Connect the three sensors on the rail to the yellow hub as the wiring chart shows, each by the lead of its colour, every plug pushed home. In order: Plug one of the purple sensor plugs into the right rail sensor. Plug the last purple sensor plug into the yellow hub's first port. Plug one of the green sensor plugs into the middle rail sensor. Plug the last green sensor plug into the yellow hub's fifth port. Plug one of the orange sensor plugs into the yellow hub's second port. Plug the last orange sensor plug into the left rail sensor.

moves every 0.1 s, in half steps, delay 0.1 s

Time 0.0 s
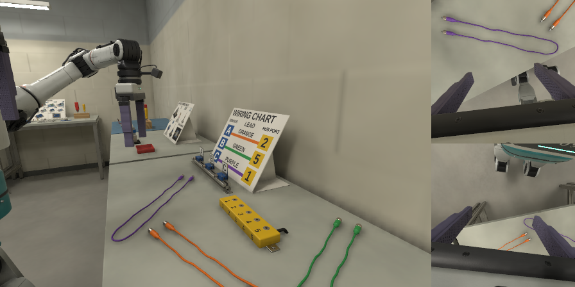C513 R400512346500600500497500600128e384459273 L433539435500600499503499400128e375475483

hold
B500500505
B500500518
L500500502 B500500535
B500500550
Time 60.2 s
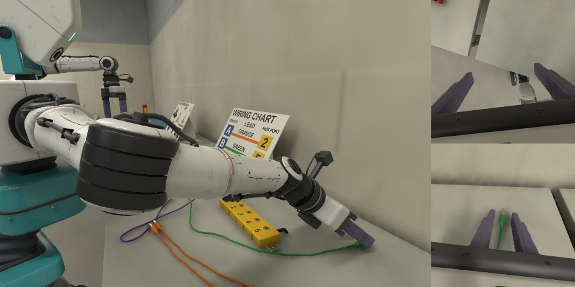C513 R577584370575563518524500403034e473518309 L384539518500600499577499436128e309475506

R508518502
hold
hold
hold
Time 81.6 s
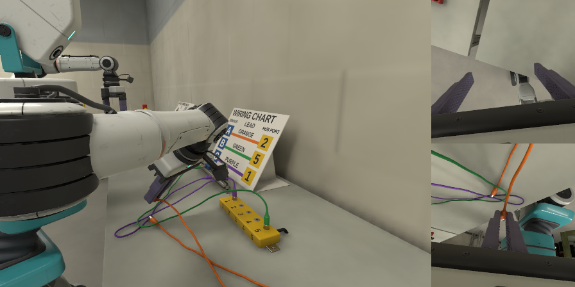C513 R453566390444576533450500413012e461512300 L384539518500600499577499436128e309474506

R521474522491472479500
R524474518493472480500
R529476516493472478500
R532480514495472478500
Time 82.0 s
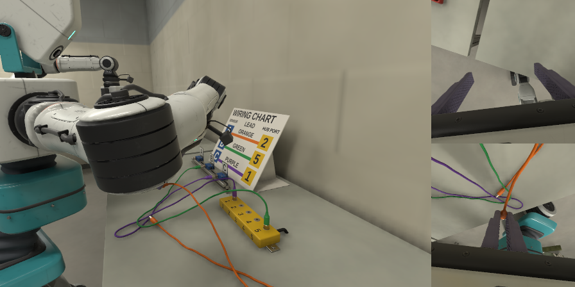C513 R458560395451586516470500405012e476513312 L384539518500600499577499436128e309474506

R533482515496472476500
R538486514498472477500
R542490513498472475500
R543494511498472475500
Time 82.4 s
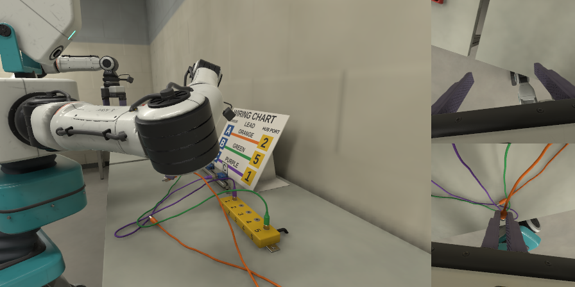C513 R466555398465593504491500400012e485513324 L384539518500600499577499436128e309474506

R545496509500474475500
R546498507502474476500
R548500506504474474500e502492509
R548502506504472474500e500490500
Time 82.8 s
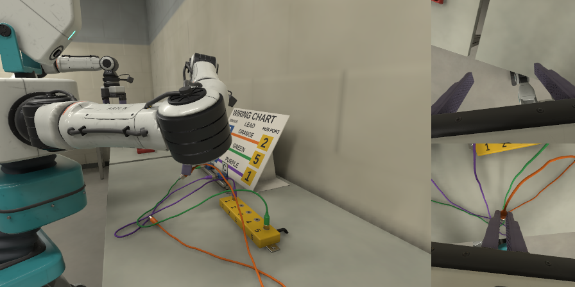C513 R476554400482598498511500401012e488512330 L384539518500600499577499436128e309474506

R546504505506472475500e497494495
R544506507508474475500e495502488
R544508507508474475500
R543508509510474476500
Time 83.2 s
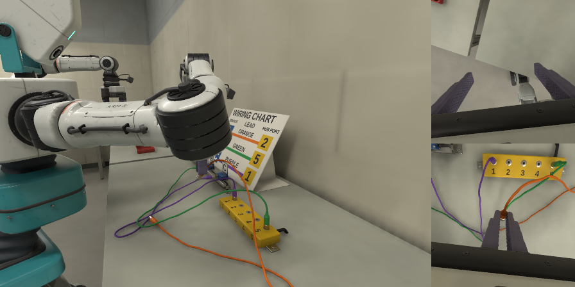C513 R486555401501600501532500405012e488511330 L384539518500600499577499436128e309474506

R543510509510474476500
R541510508512474476500
R537512509514474477500
R535514509516474479500
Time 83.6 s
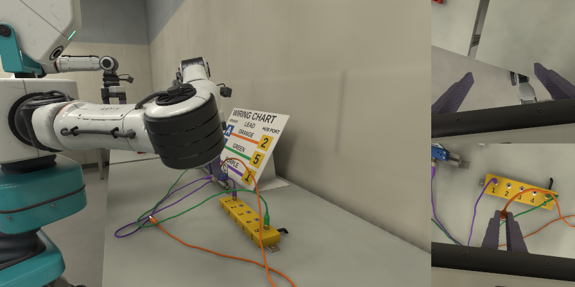C513 R496557403518598510550500414012e485512324 L384539518500600499577499436128e309474506

R534514511516474479500
R533514510517474480500
R528516511517474480500
R527518509519474482500
